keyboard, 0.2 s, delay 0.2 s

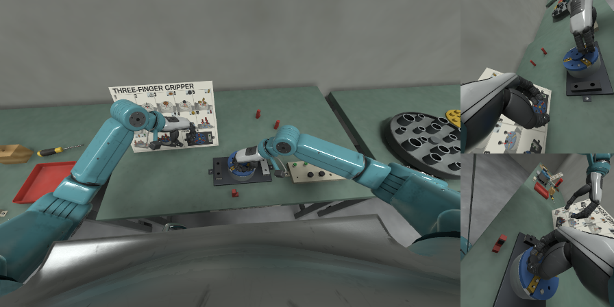R 56 549 271, 1 100 -1, -97 1 23, 14, tips 15 33 123, 24 62 125, 6 62 124. L -173 479 358, 0 100 0, -71 0 -70, 30, tips 15 -24 124, 24 -70 125, 6 -69 125. Base. Camera 651, 0 85 53, 100 0 0

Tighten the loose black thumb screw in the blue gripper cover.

R> w1 e24 x14 thumb 0 -2 1 index 0 1 0 middle -1 1 1
